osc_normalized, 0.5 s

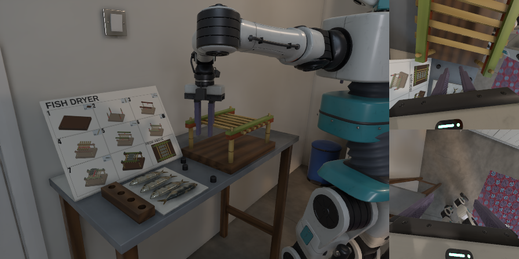R 340 -272 263, 0 0 -100, -77 -64 0, 128. L 254 472 127, 0 0 -100, -61 -79 0, 32. Base. Camera -554 732 412, 92 -25 -31, -27 -96 0

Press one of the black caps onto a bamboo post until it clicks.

[0.000, 0.000, 0.000, 0.000, 0.000, 0.000, -1.00, -0.097, 0.415, -0.450, -0.010, 0.002, 0.217, 0.50, 0.000, 0.000, 0.000]
